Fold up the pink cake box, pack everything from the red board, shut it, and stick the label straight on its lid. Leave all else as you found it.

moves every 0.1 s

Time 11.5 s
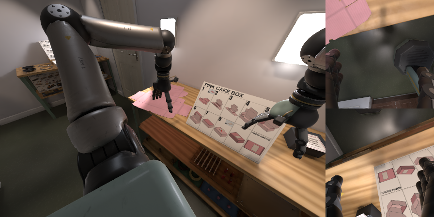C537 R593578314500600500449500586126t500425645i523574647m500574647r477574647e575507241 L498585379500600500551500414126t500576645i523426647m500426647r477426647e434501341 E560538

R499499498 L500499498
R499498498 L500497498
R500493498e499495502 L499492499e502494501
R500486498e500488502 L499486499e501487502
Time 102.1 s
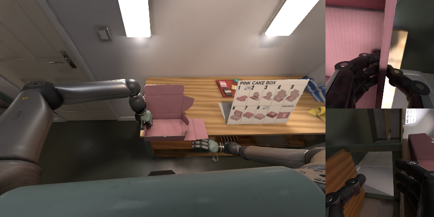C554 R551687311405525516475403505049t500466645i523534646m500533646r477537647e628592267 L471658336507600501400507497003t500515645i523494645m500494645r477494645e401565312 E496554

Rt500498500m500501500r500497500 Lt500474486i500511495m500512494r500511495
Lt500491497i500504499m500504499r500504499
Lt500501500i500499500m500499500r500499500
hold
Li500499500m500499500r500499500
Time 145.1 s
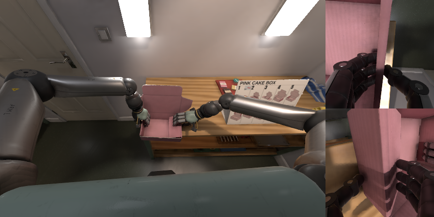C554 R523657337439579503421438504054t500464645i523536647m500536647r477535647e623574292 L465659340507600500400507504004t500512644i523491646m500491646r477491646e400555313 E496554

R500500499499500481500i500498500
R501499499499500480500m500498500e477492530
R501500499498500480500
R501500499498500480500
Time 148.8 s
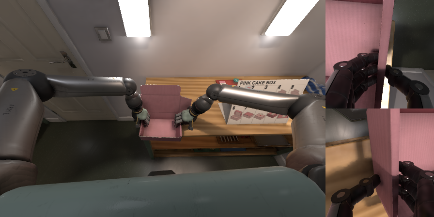C554 R526658337465594502407465505014t500493641i523525646m500525645r477525646e615570304 L465659340507600500400507504004t500513644i523491646m500491646r477491646e400555313 E496554

Rt500502505i500482494m500482494r500482494
Rt500504504
Rt500506502r500485493
Rt500511499i500487495m500487495r500487495
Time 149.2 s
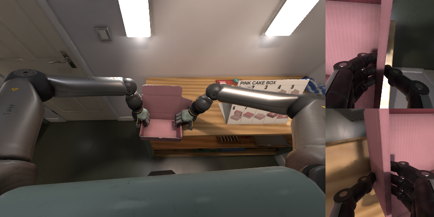C554 R526657337465594502406465504014t500485649i523517644m500517644r477517644e615570304 L466659340507600500400507504004t500513644i523491646m500491646r477491646e400555313 E496554

Rt500516495i500487495m500487495r500487495
Rt500519491i500487495m500487495r500487495
Rt500520488i500487494m500487494r500487494
hold
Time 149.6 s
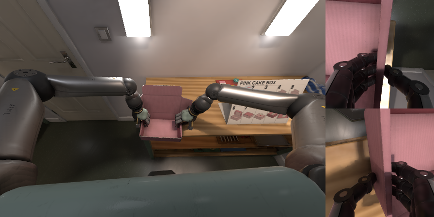C554 R526657337465594502406465504010t500486647i523514643m500514643r477514643e614570304 L466659340507600500400507504004t500513644i523491646m500491646r477491646e400555313 E496554

hold
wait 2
Rt500505498i500507504m500508504r500507504
R498500499500500500500t500516493i500502502m500502503r500501502
Rt500528485i500494499m500494500r500494499
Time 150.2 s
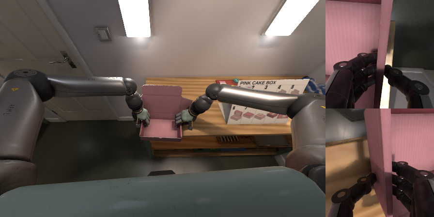C554 R526658337465594502406465504013t500486646i523516644m500517644r477516645e614570304 L466659340507600500400507504004t500513644i523491646m500491646r477491646e400555313 E496554

R497500499500500500500t500533479i500486495m500487495r500484494
Rt500531481i500485495m500487495r500483493
R496499499500500500500m500486495r500482493
Rr500483493
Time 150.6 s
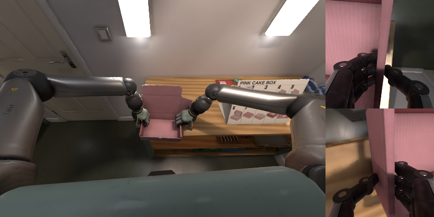C554 R526658337466594502406466505008t500490644i523516645m500516645r477516645e614570304 L465659340507600500400507504004t500513644i523491646m500491646r477491646e400555313 E496554

hold
Rm500490496 Lt500486494i500508496m500506498
hold
R496499500500500500500t500527484i500490496m500491497r500487494
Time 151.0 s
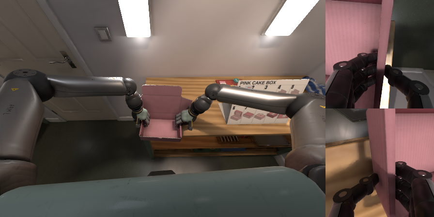C554 R526658337466594502406466505005t500491644i523514644m500514644r477514644e614570305 L465659340507600500400507504004t500513644i523491646m500491646r477491646e400555313 E496554

R495500500500500495500t500522488i500493498m500494498r500490496
R494502499500500490500t500519491i500495499m500496499r500491497
R494503500500500488500t500517492i500496499m500497499r500492497
R494504500499500487500t500515494i500497499m500498500r500493498e469496524
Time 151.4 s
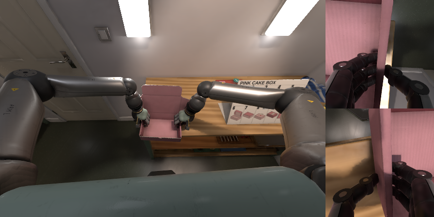C554 R526659337478598501403478505006t500491644i523514645m500514644r477514644e607569310 L465659340507600500400507504004t500513644i523491646m500491646r477491646e400555313 E496554

R494506499499500487500t500513494m500499500r500494498e464491526
R494507499499500488500t500512495i500498499e465488524
R495506500500500492500t500514494i500499500r500499501
Rm500499500
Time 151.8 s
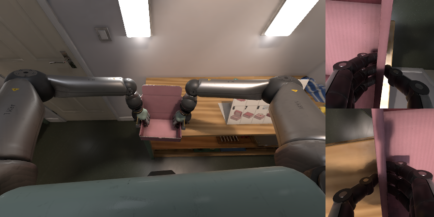C554 R526659338494600501400494505005t500491644i523514645m500515645r477514644e596565319 L465659340507600500400507504004t500513644i523491646m500491646r477491646e400555313 E496554

R496506499t500513495i500499500r500499500
Rt500512495
Rt500514493i500497499m500497499r500496498
Rt500523487i500491497m500491497r500491497
R495505499t500528482i500488495m500488495r500488495e494499503
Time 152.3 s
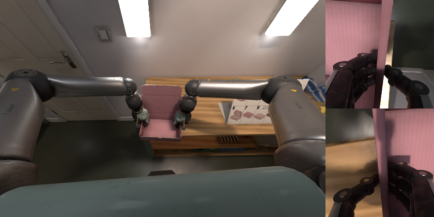C554 R526660337495600501400495505005t500493643i523515645m500515645r477515645e596565319 L465659340507600500400507504004t500513644i523491646m500491646r477491646e400555313 E496554

Re494495504
R495505499i500488495r500487495
hold
Rt500527483
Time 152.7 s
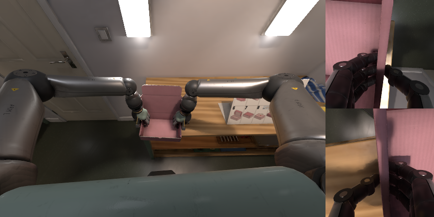C554 R526660337495600501400495505003t500494642i523515645m500515645r477515645e595563320 L465659340507600500400507504004t500513644i523491646m500491646r477491646e400555313 E496554

hold
hold
R502503511500499500500t500523487i500491497m500491497r500490497e497497502 L507502509500499500500
R509502523500498500500t500520490i500493498m500493498r500492498 L513501519500498500500
R513502530500497500500t500517491i500493498m500494498r500493498 L517501525500498499500i500507497m500505498
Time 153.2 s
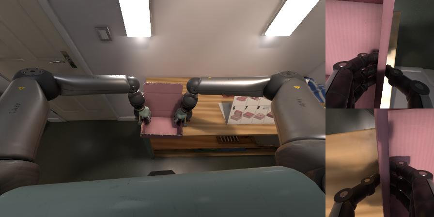C554 R529660344495600501400495503004t500494643i523516645m500516645r477516645e596561320 L468659346506600500400506502004t500513644i523492646m500491646r477491646e404555315 E496554

R514501531t500515492i500494498m500494498r500493498 L518500525500498499500
R514500530500498500500t500514493m500495498r500494498 L518500524500498499500
R514499529500497500500t500513494i500494498 L517499523500498500500e526500508
R513499526i500495498r500494498 L515499521500498500500e525500507
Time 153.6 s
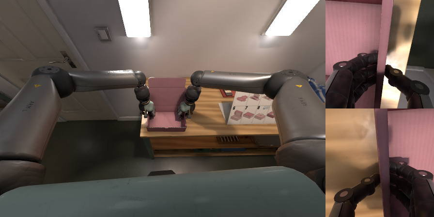C554 R535660356495600500400495499004t500494643i523516645m500516645r477516645e596560319 L474659355506600500400506499004t500513645i523491646m500491646r477491646e413556317 E496554

R511498522500498500500t500512494m500495498r500495498 L513499518501498499500e522500507
R506498513 L508499510
hold
L501500499500500500500
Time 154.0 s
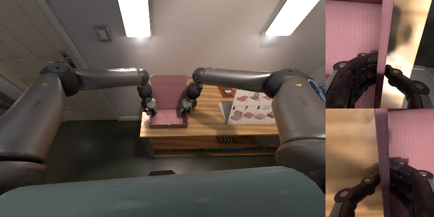C554 R538660360495600499400495498005t500494643i523516645m500516645r477516645e595559319 L477659359507600500400507498004t500513645i523491646m500491646r477491646e418555319 E496554

Rt500511495m500496499
hold
Rt500509496i500496499m500497499r500496499 Lt500489496i500505499m500504499r500505498
Rt500503499i500499500m500499500r500499500 Lt500496499i500502500m500501500r500502500
Rt500500499i500501500m500500499r500501500 Lt500501500i500499500m500499500r500499500
Rt500499500m500501500
